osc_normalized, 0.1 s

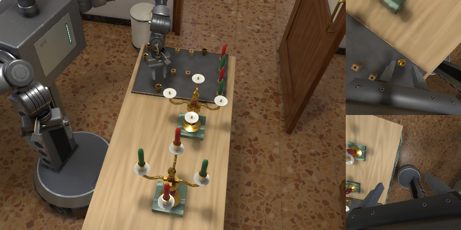R 360 -359 1240, 0 0 -100, -72 -70 0, 110. L 435 301 958, 10 -11 -99, -76 -66 0, 44. Base. Camera 951 -783 2200, -23 57 -79, 91 41 4

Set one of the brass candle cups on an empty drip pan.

[0.000, 0.000, 0.000, 0.000, 0.000, 0.000, -1.00, -0.007, 0.007, -0.081, 0.000, 0.000, 0.000, 0.21, 0.000, 0.000, 0.000]
